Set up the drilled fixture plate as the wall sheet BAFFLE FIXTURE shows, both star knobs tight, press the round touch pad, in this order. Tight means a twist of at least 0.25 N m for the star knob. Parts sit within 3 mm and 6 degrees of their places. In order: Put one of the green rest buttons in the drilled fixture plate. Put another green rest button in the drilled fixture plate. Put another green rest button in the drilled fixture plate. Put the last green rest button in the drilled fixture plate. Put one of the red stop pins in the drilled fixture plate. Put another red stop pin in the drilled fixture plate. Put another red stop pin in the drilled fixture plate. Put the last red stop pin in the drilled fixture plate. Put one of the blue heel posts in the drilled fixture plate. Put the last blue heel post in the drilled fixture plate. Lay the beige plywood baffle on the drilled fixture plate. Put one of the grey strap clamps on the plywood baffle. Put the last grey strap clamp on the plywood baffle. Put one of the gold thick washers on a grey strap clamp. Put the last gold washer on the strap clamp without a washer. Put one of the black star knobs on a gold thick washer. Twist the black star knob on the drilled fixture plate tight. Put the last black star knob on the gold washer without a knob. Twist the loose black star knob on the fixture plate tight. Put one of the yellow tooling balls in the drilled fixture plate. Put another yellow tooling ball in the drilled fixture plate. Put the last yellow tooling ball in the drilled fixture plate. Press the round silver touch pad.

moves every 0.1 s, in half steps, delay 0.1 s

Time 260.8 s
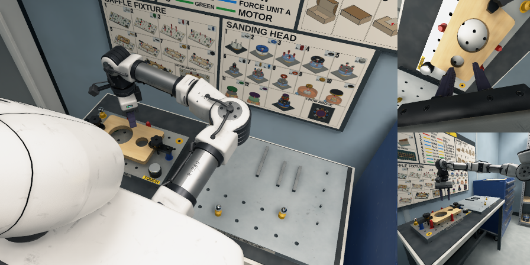C548 R447686428501600501463499593036e516631374

R580498420
R580498420
R580500420
R580500420
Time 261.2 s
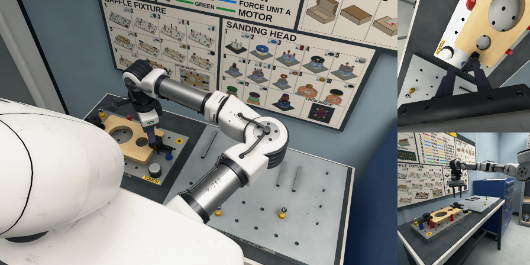C548 R461686413501600502463499593036e533630358

R580500420
R580500422
R580500424
R582500424
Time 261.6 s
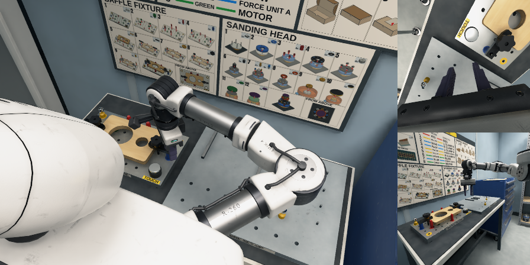C548 R480686395501600501463499593036e546631337

R582502424
R582502424
R580504424498500500500
R576512428
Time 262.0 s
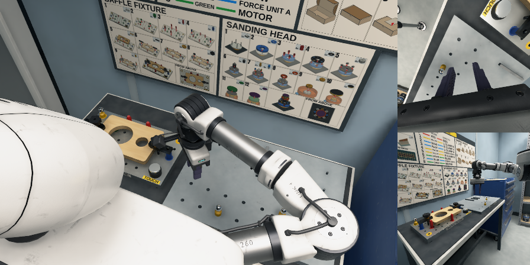C548 R497686378501600501463499593036e554633311

R570526432
R555542447
R537554465e494544444
R520558483e497536472
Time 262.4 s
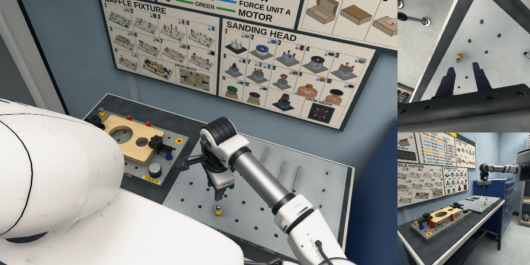C548 R509691367500600501463499593036e554640288

R508552494e500530488
R502538498e500520498
R500524500
R500514500
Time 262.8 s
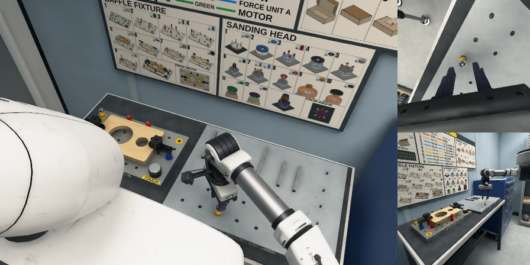C548 R512702364501600500463500593036e553646284

hold
hold
hold
R502514498
R504532498
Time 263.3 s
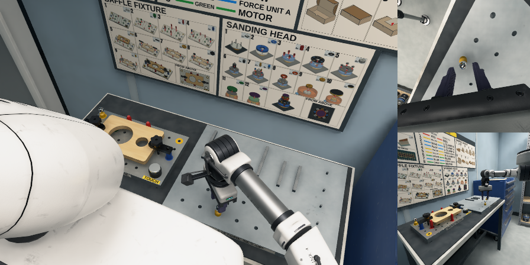C548 R512703364501600500463500593036e553647284

R502546498
R500550500
R500542500
R500530500
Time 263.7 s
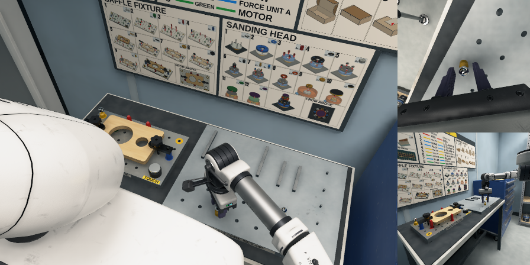C548 R512712364501600500463500593036e553651283

R500514500
hold
hold
R500500500500500500472
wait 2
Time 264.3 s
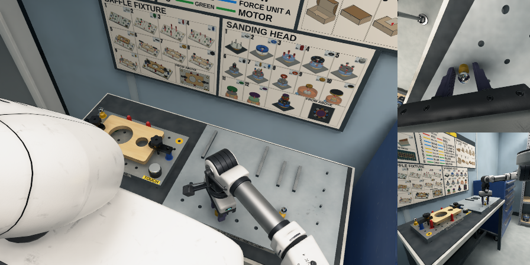C548 R512716364501600500463500593036e553653283

hold
hold
hold
R500492500
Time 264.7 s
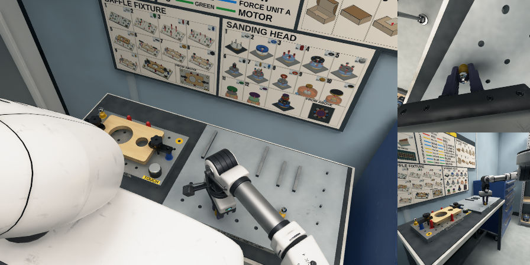C548 R512716364501600500463500593019e553653283

R500478500
R498458502
R492438506
R472428519
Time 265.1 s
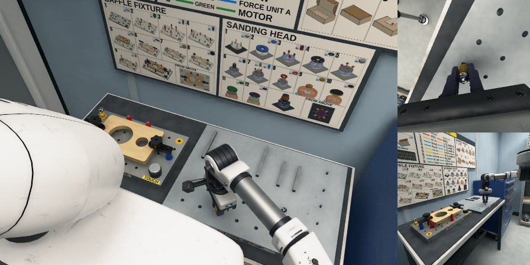C548 R512709364501600501463500593019e553650283

R445432533
R423450546
R409470550e503484622
R403484553
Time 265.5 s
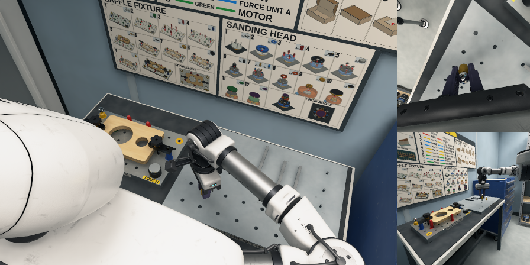C548 R500697372501600500463500593019e555643297

R399494551500500502500
R399498551
R401498551
R403498553
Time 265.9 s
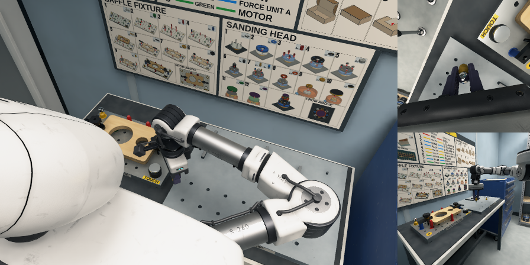C548 R479696383501600500463500593019e552640325

R401500555
R397502555
R395502553
R397500553
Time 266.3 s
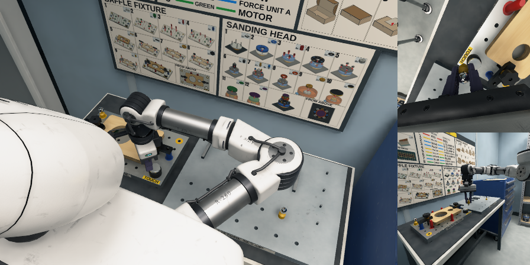C548 R458696394500600500463501593019e540638350

R399498551
R401496551e416502580
R403498553e414504572
R403498555e408504567
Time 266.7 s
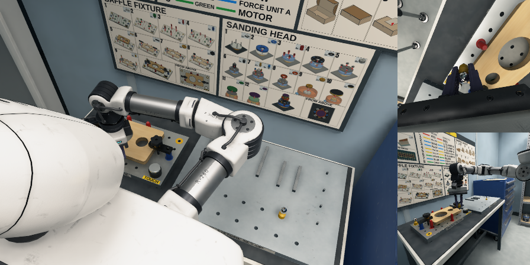C548 R437695405500600500464501593019e523637370

R401498555
R401498555
R403502555
R405510555
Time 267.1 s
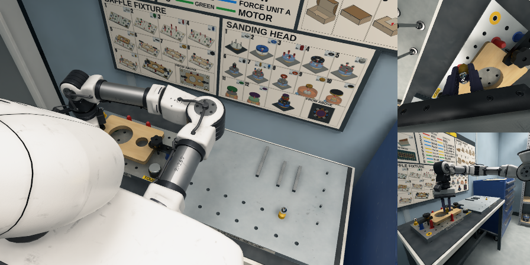C548 R416695416500600499463501593019e503637383

R405516553
R415522546
R433530540
R455538529
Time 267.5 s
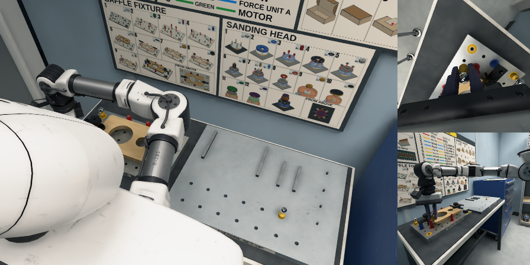C548 R397699426501600500464501593019e482639390

R472542519
R488538510
R498528504
R502516502
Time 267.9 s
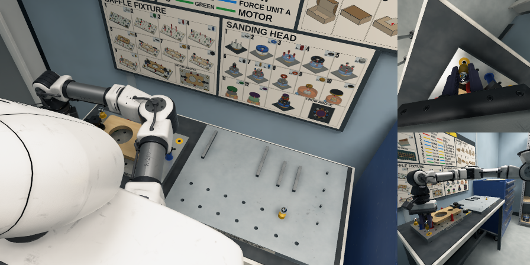C548 R392706430500600500463500593019e474644392

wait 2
R500500500
hold
R502502500
R504504502
